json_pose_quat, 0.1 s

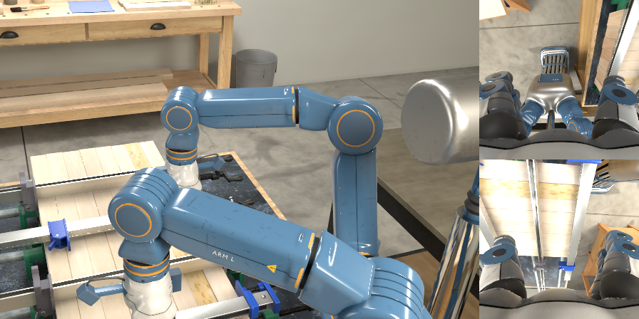R 289 -424 412, 0 0 -100, 0 100 0, 115, tips 0 -72 116, 15 70 117, -15 70 117. L 440 -81 461, 0 0 -100, 0 -100 0, 115, tips 0 72 116, 15 -71 117, -15 -71 117. Camera 570 485 1081, -35 -79 -50, -93 37 6
{"right": {"position": [0.289, -0.424, 0.412], "rotation": [0.001, 0.000, -1.000, 0.000], "gripper": 0.115, "thumb": [0.000, -0.072, 0.116], "index": [0.015, 0.070, 0.117], "middle": [-0.015, 0.070, 0.117]}, "left": {"position": [0.440, -0.081, 0.461], "rotation": [0.000, -1.000, 0.000, 0.000], "gripper": 0.115, "thumb": [0.000, 0.072, 0.116], "index": [0.015, -0.071, 0.117], "middle": [-0.015, -0.071, 0.117]}}

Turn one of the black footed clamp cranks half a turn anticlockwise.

{"right": {"position": [0.290, -0.423, 0.392]}, "left": {"position": [0.441, -0.081, 0.441]}}
